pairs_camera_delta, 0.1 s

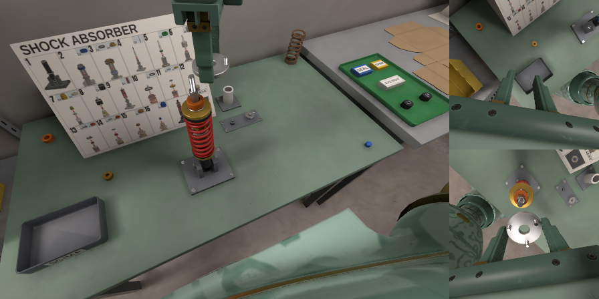R -22 -135 294, 1 55 83, 10 -83 55, 57. L -464 -27 234, 15 25 96, 90 37 -24, 32. Camera 546, 0 -55 -84

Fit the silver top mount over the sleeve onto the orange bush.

R: position x=-5 y=-1 z=+1 rotation rx=+0.0 ry=+0.0 rz=-0.1 grip=-10 | L: position x=+0 y=+0 z=+0
